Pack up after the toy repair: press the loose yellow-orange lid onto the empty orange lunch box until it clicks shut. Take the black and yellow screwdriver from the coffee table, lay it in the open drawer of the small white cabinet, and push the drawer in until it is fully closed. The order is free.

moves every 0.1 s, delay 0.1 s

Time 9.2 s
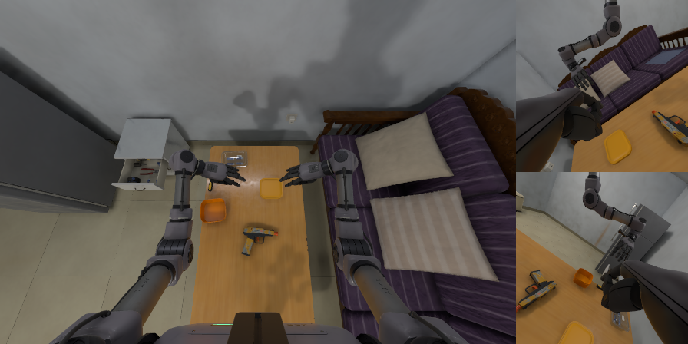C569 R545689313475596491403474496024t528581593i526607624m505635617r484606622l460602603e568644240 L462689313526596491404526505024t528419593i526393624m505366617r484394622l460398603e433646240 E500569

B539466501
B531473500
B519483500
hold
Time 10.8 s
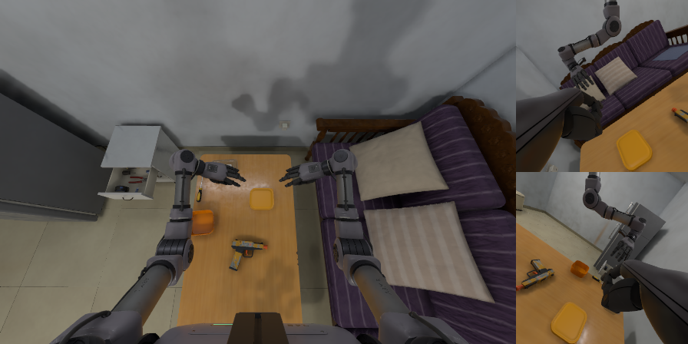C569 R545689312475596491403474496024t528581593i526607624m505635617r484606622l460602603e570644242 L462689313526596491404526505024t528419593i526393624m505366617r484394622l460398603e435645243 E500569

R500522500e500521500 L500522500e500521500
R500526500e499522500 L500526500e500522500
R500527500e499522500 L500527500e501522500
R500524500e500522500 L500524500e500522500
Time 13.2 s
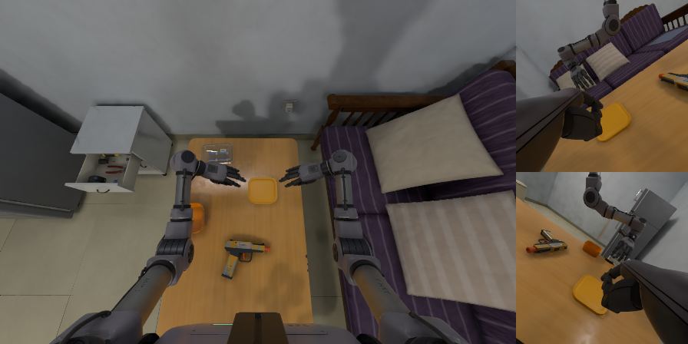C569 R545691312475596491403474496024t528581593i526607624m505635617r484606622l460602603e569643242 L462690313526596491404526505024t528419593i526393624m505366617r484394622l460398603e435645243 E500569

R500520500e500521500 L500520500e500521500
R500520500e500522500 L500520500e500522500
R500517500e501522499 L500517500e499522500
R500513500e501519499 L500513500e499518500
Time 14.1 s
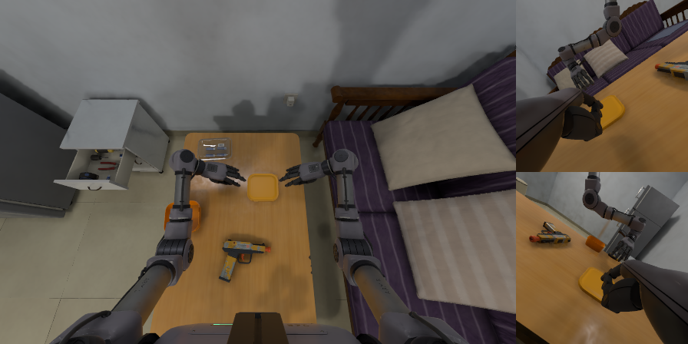C569 R545689312475596491403474496024t528581593i526607624m505635617r484606622l460602603e570644242 L462688313526596491404526505024t528419593i526393624m505366617r484394622l460398603e435646243 E500569

R499511498 L502511499
R497521497 L504522498
R495529496500501500500 L506530498
R495530497 L507531498
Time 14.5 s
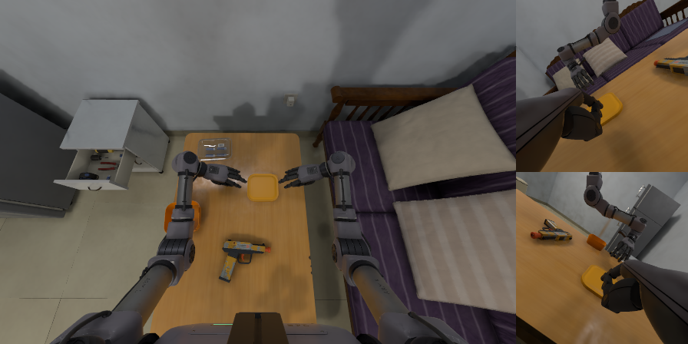C569 R544694312474596491404474496024t528581593i526607624m505635617r484606622l460602603e569645242 L463694312526596490404526505024t528419593i526393624m505366617r484394622l460398603e436646243 E500569

R496527498 L506527499
R496521499 L505521499
R498514500 L503514500
R498509500 L502510500
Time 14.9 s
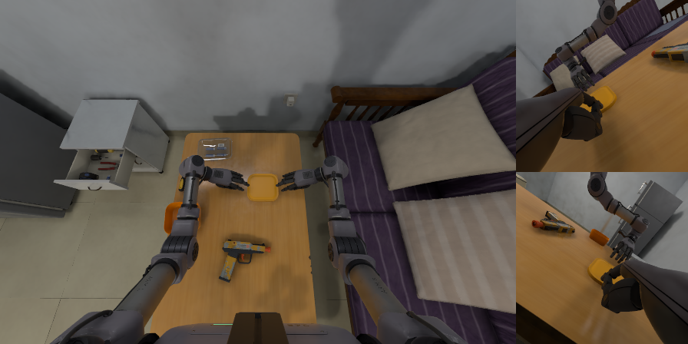C569 R543705311474596491403474497024t528581593i526607624m505635617r484606622l460602603e566645243 L466705312526596490404526505024t528419593i526393624m505366617r484394622l460398603e438645244 E500569

R499505500
L500502500
hold
hold
hold
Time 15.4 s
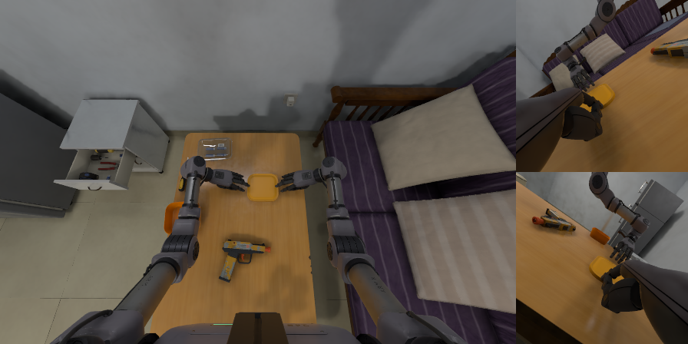C569 R542706311475596491403474497024t528581593i526607624m505635617r484606622l460602603e565644244 L466707312526596491404526505024t528419593i526393624m505366617r484394622l460398603e439645245 E500569

R500502500 L500502500
R500504500 L500503500
R500505500 L500504500
R500504500 L501504500
R500504500 L501505500
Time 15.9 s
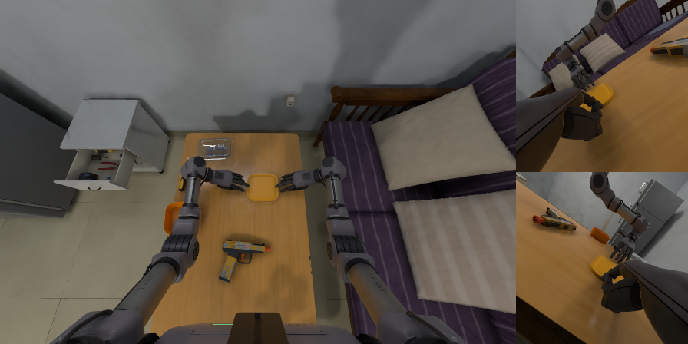C569 R542707311475596491403474497024t528581593i526607624m505635617r484606622l460602603e565644244 L466707312526596490404526505024t528419593i526393624m505366617r484394622l460398603e439645245 E500569

R500505500 L500505500
R500505500 L500505500
R500505500 L499505500
R500504500 L500505500
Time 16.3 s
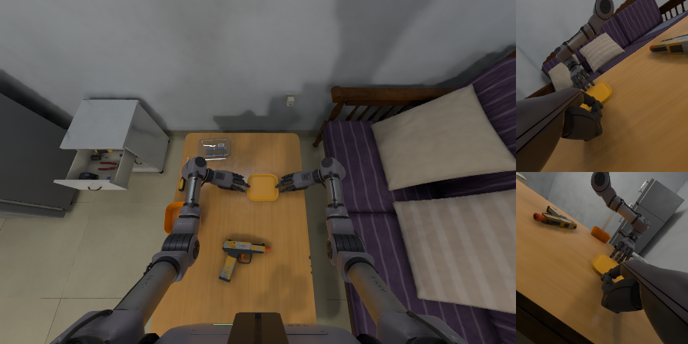C569 R542710311475596491403474497024t528581593i526607624m505635617r484606622l460602603e565644245 L466710312526596490404526505024t528419593i526393624m505366617r484394622l460398603e439645246 E500569

R500504500 L500504500
R500500500 L500500500
hold
hold
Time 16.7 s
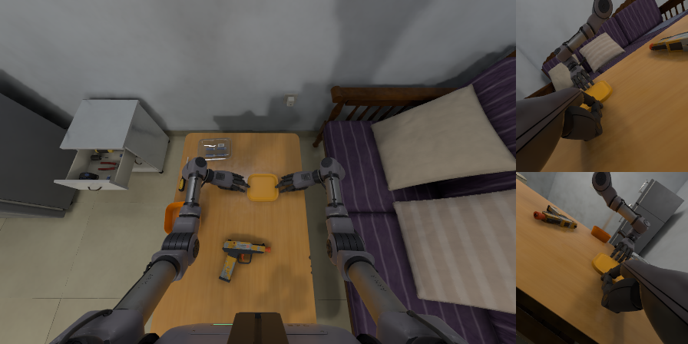C569 R542710311474596491404474497025t528581593i526607624m505635617r484607621l460602603e565644245 L466711312526596491404527505024t528419593i526393624m505366617r484393621l460398603e439644246 E500569

hold
hold
hold
R498501499 L501501499
R496502499 L503502499
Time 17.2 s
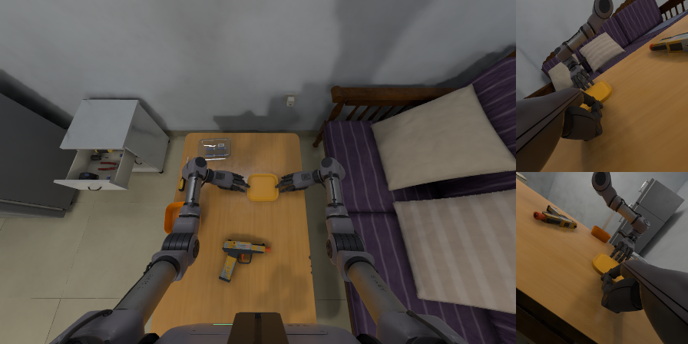C569 R542710311474596491403474497025t528581593i526607624m505635617r484607621l460602603e565644245 L466710312526596491404526505024t528419593i526393624m505366617r484393621l460398603e439644246 E500569

R494502499 L505502499
R494502499 L507502499
R494501499 L507502499
R494501499 L506501499
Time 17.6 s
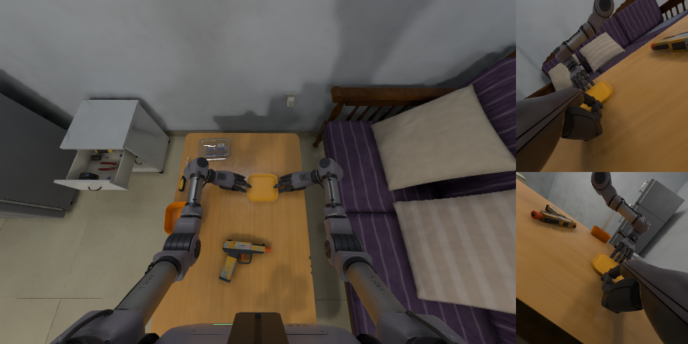C569 R540711311474596492404474497025t528581593i526607624m505635617r484607621l460602603e564644245 L468711312526596491404527505024t528419593i526393624m505366617r484393621l460398603e440644246 E500569

R495502499 L505502499r500499500
Ri500501500r500502499 Li500499500
Ri500502499r500503499 Lr500496499
hold
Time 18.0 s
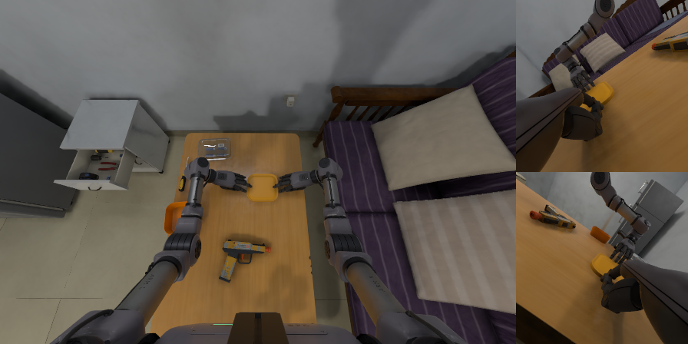C569 R540710311473596492404473497024t528581594i526604625m505635617r484604622l460602603e563644245 L469710312527596491404527505023t528419593i526395625m505366617r484395622l460398603e441644246 E500569

hold
R496502499i501503499 L505502498
R495501499
R495496499 L506496499
R495490499 L505489498
R495479497500500502500 L505479496500501499500
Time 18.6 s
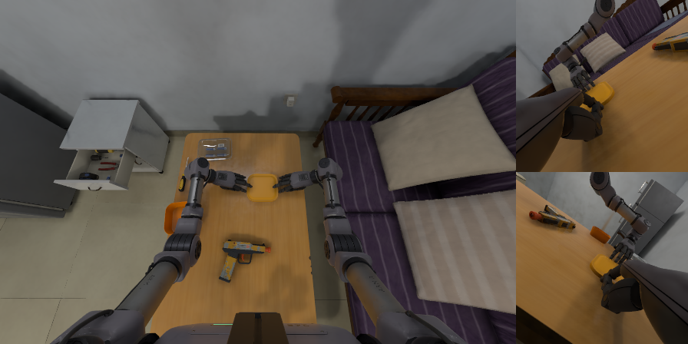C569 R539710311474596492404473497023t528581594i526603625m505635617r484603622l460602603e563644244 L469710312527596491404527504023t528419593i526396625m505366617r484396622l460398603e441645245 E500569

R495472494500499505500r499506499 L503473493500501496500i501497499
R494471485500498506500 L501472482500501494500
R492476476500497506500i501506498 L500476470500500493500
R491485465500496507500i501505498r499506498 L499484459499499493500i501497499r499493498
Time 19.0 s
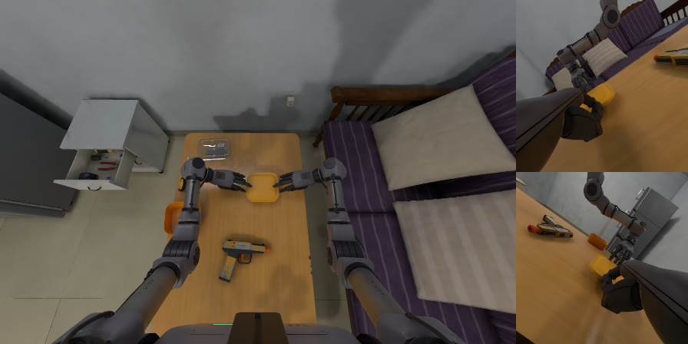C568 R539700308470595492405469496023t528581594i526602626m505635617r484602623l460602603e565646239 L469700309530595491405531505023t528419594i526397625m505366617r484398623l460398603e439647239 E500569

R490494461499496507500i501506498 L498493454499499493500i501496499r499492498
R490497461499496507500i501506498r499507498 L498497454500499493500i501496499r499492498
R490497463500496507500i501506498r499508498 L498498456500499493500i501496499r499492498
R490497462500496507500i501506498r499508498 L498498456500499493500i501497499r499492498
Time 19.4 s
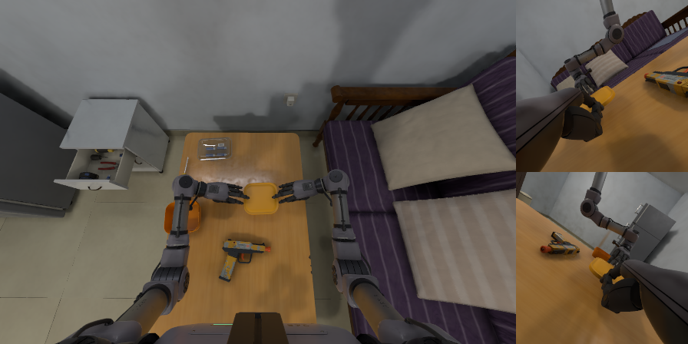C569 R536696295463592490408462492022t528581593i525601626m505635617r484601623l460602603e569650225 L467696293538592492408538503023t528419594i526398625m505366617r484399623l460398603e431651220 E500569

R490497461499497507500i502506498r499508498 L499497454500499493500i501496499r499491497
R490497462499497505500i502505498r498508498 L499497456499499495500i501496499r498491497
R491496467i502506498r498508498 L499496462499499498500i501496499r498490497
R492496477500498501500i502506498r498509498 L500496473500499500500i501496499r498490498
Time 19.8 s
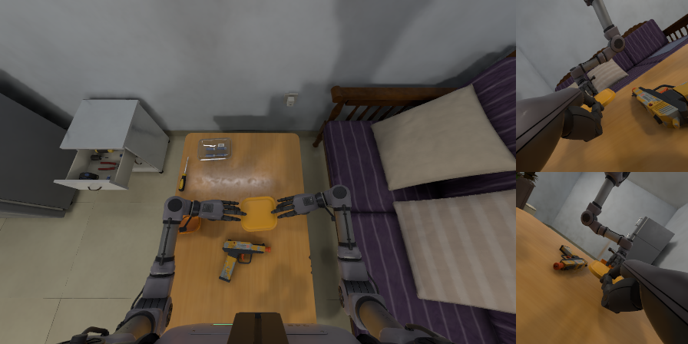C569 R533694278455588487412454488022t528581593i525601626m505635617r484600623l460602603e572651212 L465694273547588493412547501022t528419594i526398626m505366617r484400623l460398603e422650201 E500569

R494497486i502506499r498509498 L502497482500499500500i501497499r498490498
R495499494500499500500i502506499r498509498 L503498492i502497499r498490498
Ri502505498r498509498 Li502497499r498490497
Ri502505498r498509498 Li502497499r498490497
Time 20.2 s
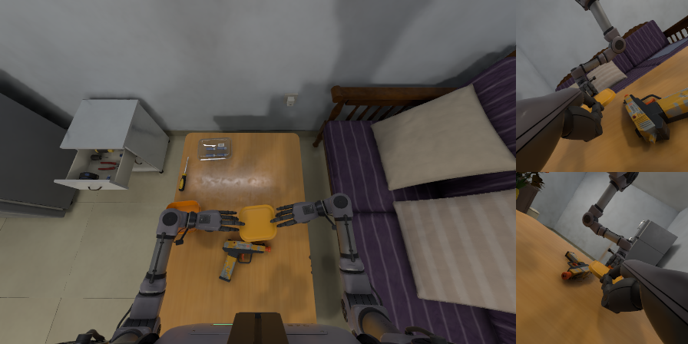C569 R532693270455588486413453486022t528581593i525601626m505635617r484601623l460602603e572650205 L464693264547588494412547499023t528420594i526398626m505366617r484400623l460398603e418647192 E500569

Ri502505499r498510497 Li502497499r498489497
Ri502505499r498510497 Li502497499r498490498
Ri502505499r498510497 Li502497499r498489498
Ri502505498r498510498 Li502497499r498489498
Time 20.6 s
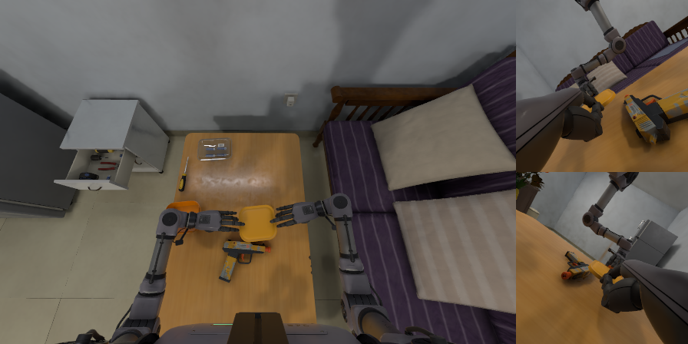C569 R532693270455588486413453486022t528581593i525601626m505635617r484600623l460602603e572651205 L464693264547588494412547499023t528420594i526398626m505366617r484400623l460398603e418647192 E500569

Ri502505499r498510498 Li502497499r498489497
Ri502505499r498510497 Li502497499r498489497 B500501500
Ri502505499r497510497 L504500500i502497499r498489497 B500502500
Ri502505499r497510497 Li502497499r497488497 B499502500
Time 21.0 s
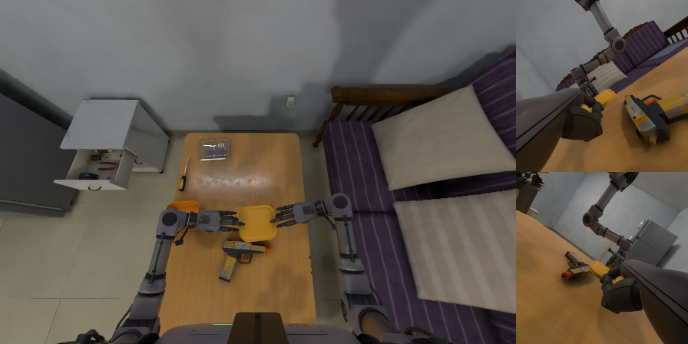C569 R532693270455588486413453486022t528581593i525601626m505635617r484600623l460602603e572651205 L464693264547588494412547499022t528420594i526398626m505366617r484400623l460398603e418647192 E500569

Ri502505499r497510498 Li502497499r497488497 B499502500
R496499500i503505499r497510498 Li502498499r497488497 B499503500
Ri503505499r497510497 Li502498499r497488497 B500503500
Ri503505499r497510497 Li502498500r497488496 B500504500
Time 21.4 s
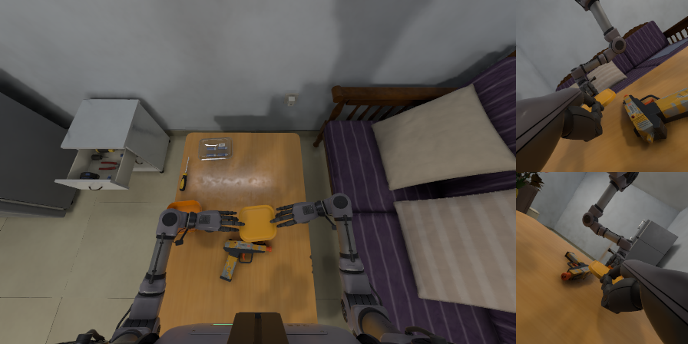C569 R532693270455588486413453486022t528581593i525601626m505635617r484600623l460602603e572651205 L464693264547588494412547499022t528419593i526398625m505366617r485401623l460398603e418647192 E500569

Ri503504499r497510497 Li502498500r497487496 B499504500
Ri503504499r497510498 Li502498499r497487496 B499504500
Ri503505499r497510498 Li502498499r497488497 B499504500
Ri503505499r497510497 Li502498500r497487497 B499505500
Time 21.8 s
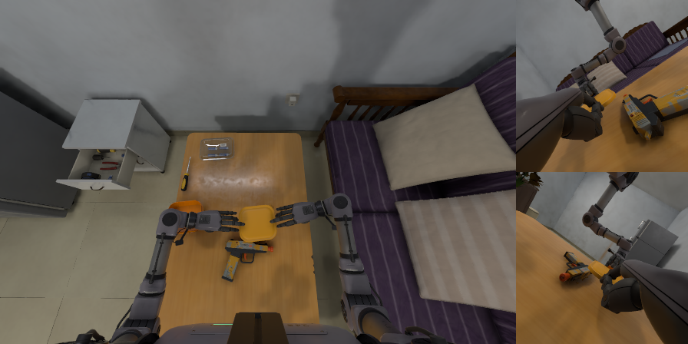C569 R532693270455588486413453486022t528580594i525601626m505635617r484601623l460602603e572651205 L464693264547588494412547499022t528419593i525399625m505366617r485401623l460398603e418647192 E500569

Ri503504499r497510497 Li502498500r497487497 B499505501
Ri503505499r497510497 Li503498500r497487497 B499505501
Ri503504499r497510497 Li503498499r497487497 B499505500
Ri503504499r497510497 Li503498500r497487497 B499506500
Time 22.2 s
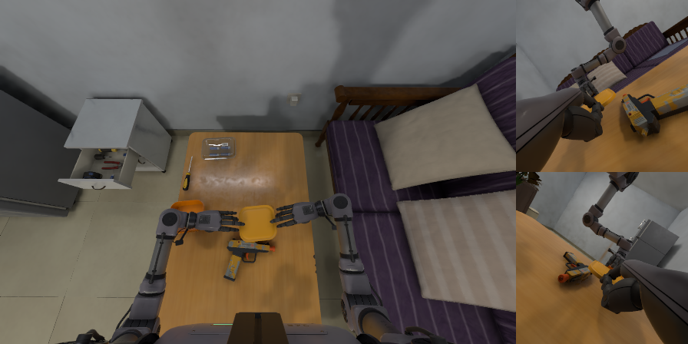C569 R532693270455588486413453486023t528580594i525601626m505635617r484601623l460602603e572651205 L464693264547588494412547499023t528420594i526399626m505366617r484400623l460398603e418647192 E500569

Ri503504499r497510497 Li503498500r497487496 B499506500
Ri503504499r497510498 Li503498500r497487496 B499506500
Ri503504499r496510498 Li503499500r496487496 B499505500
Ri503504499r496510498 Li503499499r496487496 B499505500
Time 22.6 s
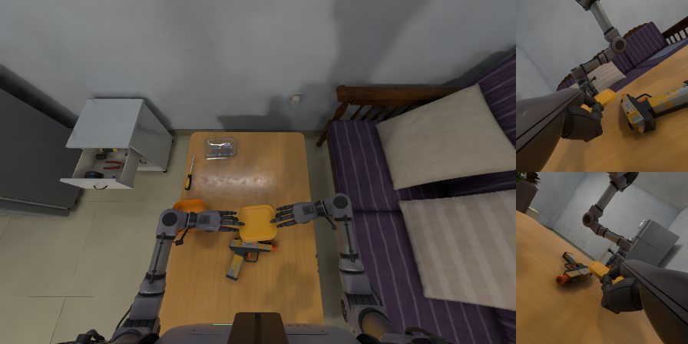C569 R532693270455588486413453486023t528580594i525601626m505635617r484601623l460602603e572651205 L464693264547588494412547499022t528419594i526399626m505366617r484400623l460398603e418647192 E500569

Ri503504498r496510497 Li503499500r496487496 B499505500
Ri503504499r496510497 Li503499500r496486496 B499506500
Ri503504499r496510497 Li503499500r496486496 B499506501
Ri504504499r496510497 Li503499500r496486497 B499505501
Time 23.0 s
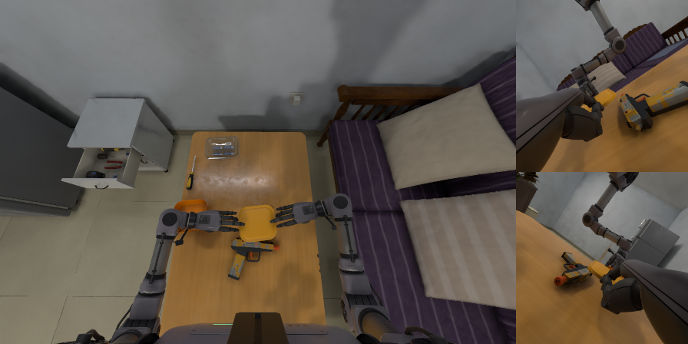C569 R532693270455588486413453486023t528580594i525601626m505635617r484601622l460602603e572651205 L464693264547588494412547499022t528419594i525399626m505366617r484400622l460398603e418647192 E500569

Ri504504499r496510497 Li503499500r496487497 B499504500
Ri504504499r496511497 Li503499500r496487497 B499504500
Ri504504499r496511497 Li503499500r496487496 B499504500
Ri504503499r496511498 Li503499500r496486496 B499504500
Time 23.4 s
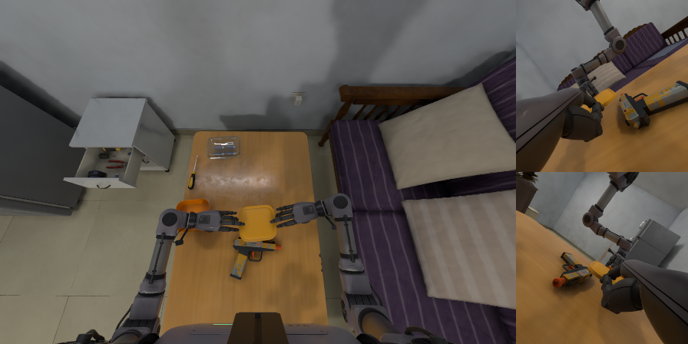C569 R532693270455588486413453486023t528580594i525601626m505635617r484601622l460602603e572651205 L464693264547588494412547499022t528420594i525399626m505366617r484400623l460398603e418647192 E500569

Ri504503499r496511497 Li503499500r496486496 B499504500
Ri504503499r496510497 Li503499500r496486496 B500504500
Ri504503499r496511497 Li503499500r496486496 B500503500
Ri504503499r496511497 Li503499500r496486496 B500503500
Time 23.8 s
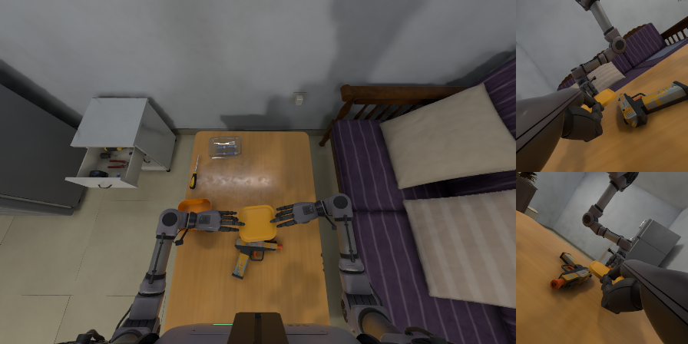C569 R532693270455588486413453486023t528580594i525601626m505635617r484601622l460602603e572650205 L464693264547588494412547499022t528420594i525399626m505366617r484400623l460398603e418647192 E500569

Ri504503499r495511497 Li504499500r495486496
Ri504503499r495511497 Li504499500r495486496 B499502500
Ri504503499r495511497 Li504499500r495486496
Ri504503499r495511497 Li504499500r495486496
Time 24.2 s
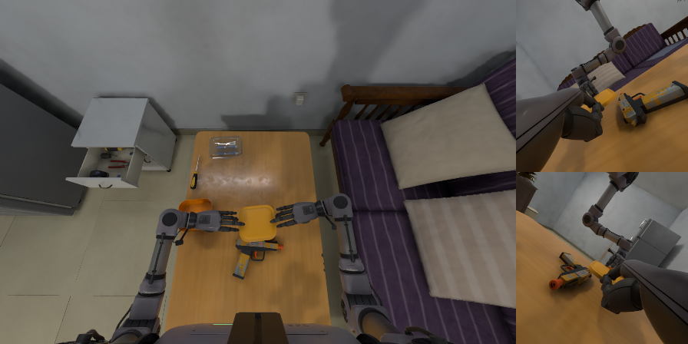C569 R532693270455588486413453486023t528580594i525601626m505635617r484601622l460602603e572651205 L464693264547588494412547499022t528420594i525399626m505366617r484400623l460398603e418647192 E500569

Ri504503499r495511497 Li504499500r495486496
Ri504503499r495511497 Li504499500r495486496
Ri504503499r495511497 Li504499500r495486496 B500501500
Ri504503499r495511497 Li504499500r495486496
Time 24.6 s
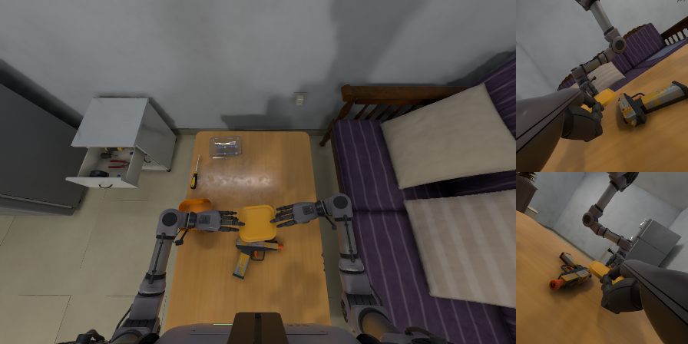C569 R532693270455588486413453486023t528580594i525601626m505635617r484601622l460602603e572651205 L464693264547588494412547499022t528420594i525399626m505366617r484400623l460398603e418647192 E500569

Ri505503499r495511497 Li504499500r495485496 B500502500
Ri505503499r495511497 Li504500500r495485496 B500502500
Ri505503499r495511497 Li504500500r495485496 B500503500
Ri505502499r495511497 Li504500500r495485496 B499503500
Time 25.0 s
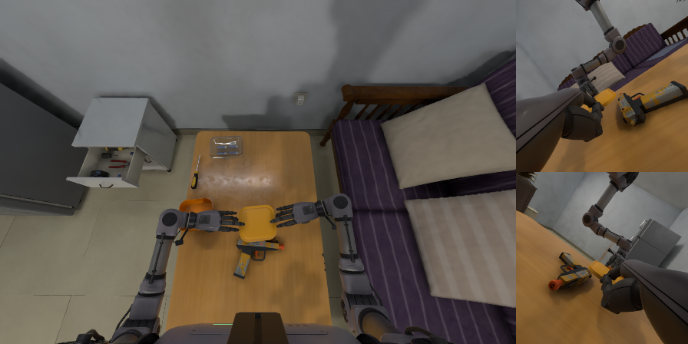C569 R532693270455588486413453486023t528580594i525601626m505635617r484601622l460602603e572651205 L464693264547588494412547499022t528420594i525399626m505366617r484400623l460398603e418647192 E500569

Ri505502499r495511497 Li504500500r495485495 B499503500
Ri505502499r495511497 Li504500500r494485495 B499503500
Ri505503499r494511497 Li504500500r494485495 B499504500
Ri505504499r494511497 Li504500500r494485496 B499504500
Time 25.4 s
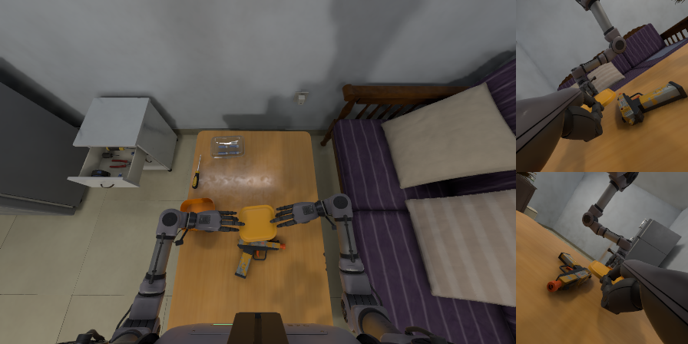C569 R532693270455588486413453486023t528579595i525601626m505635617r484601622l460602603e572650205 L464693264547588494412547499022t528420594i526399626m505366617r484400622l460398603e418647192 E500569

Ri505503499r494511497 Li504500500r494485496 B499504501
Ri505503499r494511497 Li504500500r494485496 B500505501
Ri505503499r494511497 Li504500500r494485496 B499505500
Ri505503499r494511497 Li505500500r494485496 B499505500
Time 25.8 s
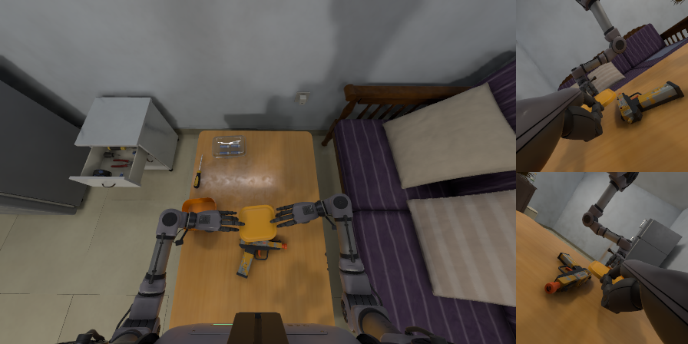C569 R532693270455588486413453486022t528581594i525601626m505635617r484601622l460602603e572650205 L464693264547588494412547499022t528419594i525399626m505366617r484400622l460398603e418647192 E500569

Ri505502499r494511497 Li505500500r494485496 B499505500
Ri505502499r494512497 Li505500500r494485495 B499506500
Ri505502499r494512497 Li505500500r494485495 B499506500
Ri505502500r494512497 Li505500500r494485495 B499505500
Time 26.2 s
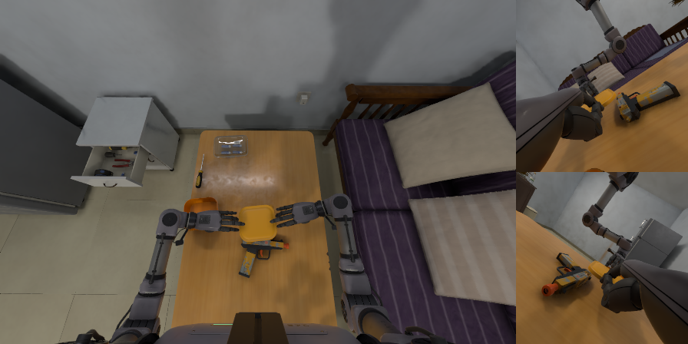C569 R532693270455588486413453486021t528582592i525601625m505635617r484600622l460602603e572651205 L464693264547588494412547498022t528419594i526399626m505366617r484400622l460398603e418647192 E500569

Ri505502500r494512497 Li505500500r494485496 B499505500
Ri506502500r494512497 Li505500500r494485496 B499506500
Ri506502499r493512497 Li505500500r494485496 B499506500
Ri506502499r493512496 Li505500500r494485496 B499505500
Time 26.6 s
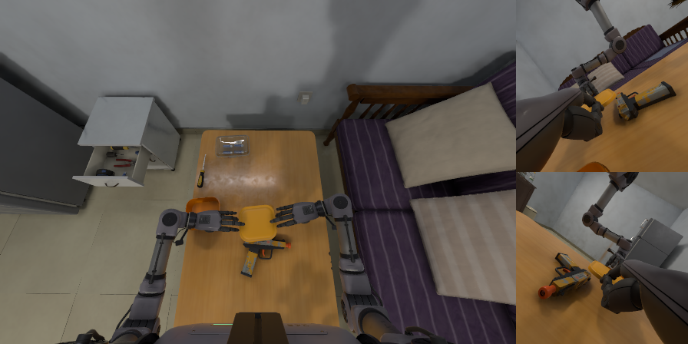C569 R532693270455588486413453486022t528580594i525601626m505635617r484601623l460602603e572651205 L464693264547588494412547499022t528419593i526398626m505366617r484400622l460398603e418647192 E500569

Ri506502499r493512496 Li505500500r493485496 B499505501
Ri506503499r493512497 Li505501500r493485495 B499505501
Ri506503499r493512497 Li505501500r493485495 B499505500
Ri506502499r493512497 Li505500500r493485495 B499505500
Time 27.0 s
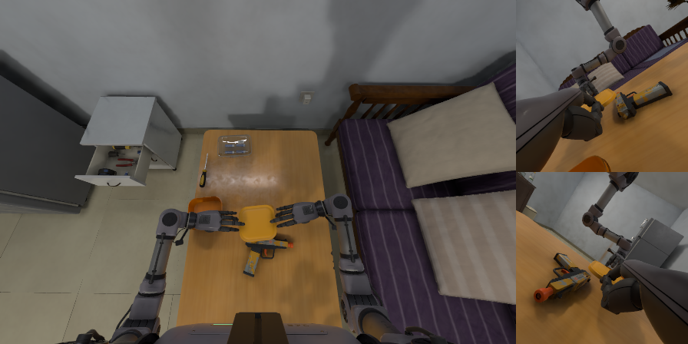C569 R532693270455588486413453486023t528579595i525601626m505635617r484601622l460602603e572650205 L464693264547588494412547499021t528419593i525399625m505366617r484400622l460398603e418647192 E500569

Ri506502499r493511497 Li505500500r493484496 B499504500
Ri506502499r493511497 Li505500500r493484496 B499504500
Ri506502499r493512497 Li505500500r493484496 B499504500
Ri506502499r493512497 Li505500500r493484495 B500503500
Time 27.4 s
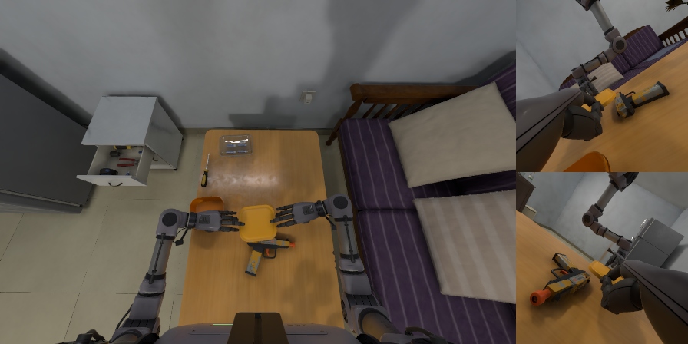C569 R532693270455588486413453487023t528579595i525601626m505635617r484601622l460602603e572650205 L464693264547588494412547498021t528418593i526399625m505366617r484400622l460398603e418647192 E500569

Ri506502499r493512497 Li505500501r493484495 B500503500
Ri506503499r493512496 Li505501501r493484495
Ri506503499r493512496 Li505501500r493484495 B499502500
Ri506503499r492512496 Li506500500r493484495
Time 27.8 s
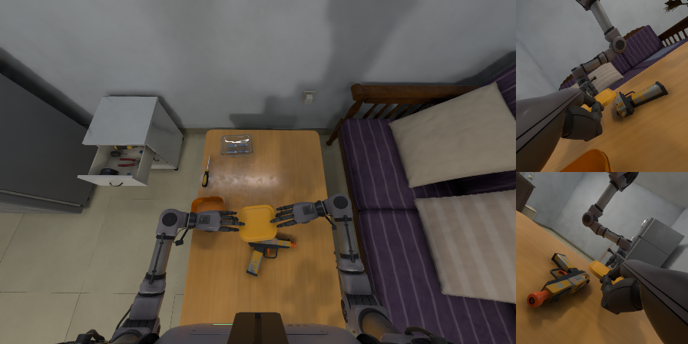C569 R532693270455588486413453487023t528579595i525601626m505635617r484601622l460602603e572650205 L464693264547588494412547498021t528419593i525399626m505366617r484400622l460398603e418647192 E500569

Ri506502499r492512497 Li506500500r493484495 B500502500
Ri506502499r492512497 Li506500500r493484495
Ri507502499r492512497 Li506500500r492484495
Ri507503499r492512497 Li506500500r492484495
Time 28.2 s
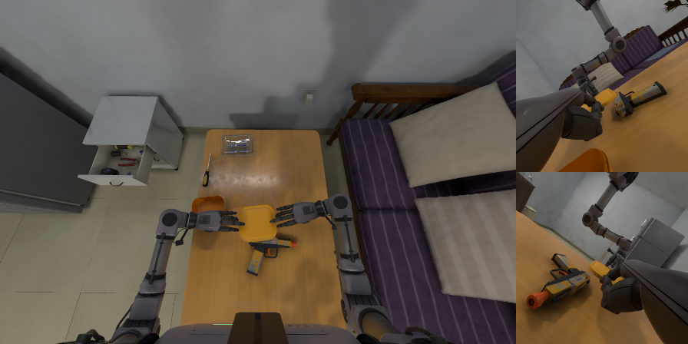C569 R532693270455588486413453486023t528579595i525601626m505635617r484601622l460602603e572650205 L464693264547588494412547498021t528419593i525399625m505366617r484400622l460398603e418647192 E500569

Ri507503499r492512497 Li506500500r492484495 B499502500
Ri507502499r492512497 Li506500500r492484495 B499503500
Ri507502499r492512497 Li506500500r492484495 B499505500
Ri507502499r492512497 Li506501500r492484495 B499506501
